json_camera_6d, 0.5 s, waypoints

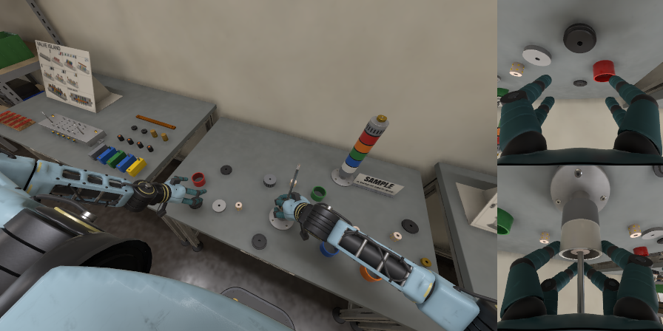R 127 130 663, -20 -3 98, -95 24 -19, 49, tips 18 -32 131, 19 34 131, -19 5 130, -19 -5 130. L -216 92 716, 37 4 93, -83 -44 35, 80, tips 18 49 131, 19 -48 131, -19 -48 131, -19 48 131. Base. Camera 710, 0 -63 -78
{"right": {"position": [0.127, 0.130, 0.663], "rotation": [0.227, 0.971, 0.079, -0.952, 0.238, -0.190], "gripper": 0.049, "thumb": [0.018, -0.032, 0.131], "index": [0.019, 0.034, 0.131], "middle": [-0.019, 0.005, 0.130], "ring": [-0.019, -0.005, 0.130]}, "left": {"position": [-0.216, 0.092, 0.716], "rotation": [-0.418, 0.899, 0.131, -0.828, -0.436, 0.352], "gripper": 0.080, "thumb": [0.018, 0.049, 0.131], "index": [0.019, -0.048, 0.131], "middle": [-0.019, -0.048, 0.131], "ring": [-0.019, 0.048, 0.131]}, "base": [0.000, 0.000, 0.000]}

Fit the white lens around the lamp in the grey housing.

{"right": {"position": [0.127, 0.129, 0.663], "rotation": [0.227, 0.971, 0.079, -0.953, 0.238, -0.190], "gripper": 0.056, "thumb": [0.018, -0.035, 0.131], "index": [0.019, 0.038, 0.131], "middle": [-0.019, 0.009, 0.130], "ring": [-0.019, -0.009, 0.130]}, "left": {"position": [-0.215, 0.092, 0.716], "rotation": [-0.418, 0.899, 0.130, -0.828, -0.437, 0.351], "gripper": 0.081, "thumb": [0.018, 0.049, 0.131], "index": [0.019, -0.048, 0.131], "middle": [-0.019, -0.048, 0.131], "ring": [-0.019, 0.048, 0.131]}, "base": [0.000, 0.000, 0.000]}
